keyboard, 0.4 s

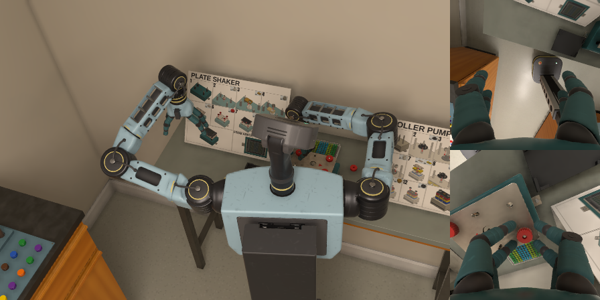R 85 1534 1317, 0 100 0, -70 0 72, 26, tips 19 -21 131, 19 22 131, -19 21 131, -19 -21 131. L -293 1294 1254, 0 100 0, 99 0 -12, 112, tips 19 66 131, 19 -66 131, -19 -66 131, -19 66 131. Base. Camera 1638, -9 75 66, 99 12 0

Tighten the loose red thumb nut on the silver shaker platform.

R> x12 thumb 0 4 0 index 0 -4 0 middle 0 -5 0 ring 0 3 0
